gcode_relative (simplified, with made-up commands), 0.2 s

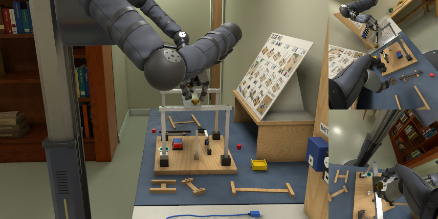R 362 -116 1086, 1 0 -100, -83 55 0, 32, tips 15 23 124, 23 70 126, 6 70 126, -10 40 66, -21 39 60. L 358 262 1042, 2 -14 -99, -14 98 -14, 33, tips 15 -23 124, 23 -70 125, 6 -71 125, -10 -40 66, -22 -39 59. Base. Camera 251 -1112 1362, 1 95 -30, 100 -2 -2

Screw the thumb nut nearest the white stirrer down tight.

T1 G91 G1 X0.2 Y-0.5 Z-3.1 A0.0 B0.1 C2.9 S32.1
